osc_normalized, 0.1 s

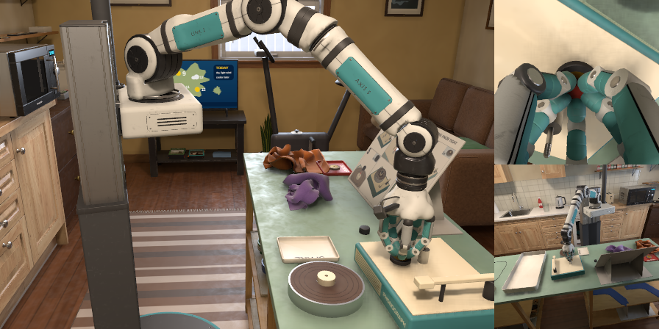R 510 -497 87, 0 0 -100, 55 84 0, 9, tips 0 -15 146, 13 -2 146, 7 9 147, -7 9 146, -12 -3 147. Base. Camera -49 -1200 573, 27 90 -33, 96 -28 1

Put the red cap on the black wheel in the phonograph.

[0.001, -0.001, 0.012, 0.000, -0.003, 0.006, 0.97, 0.000, -0.051, 0.028, 0.075, -0.016, 0.047, 0.044, 0.063, 0.050, -0.047, 0.056, 0.047, -0.075, -0.016, 0.050, 0.000, 0.000, 0.000]
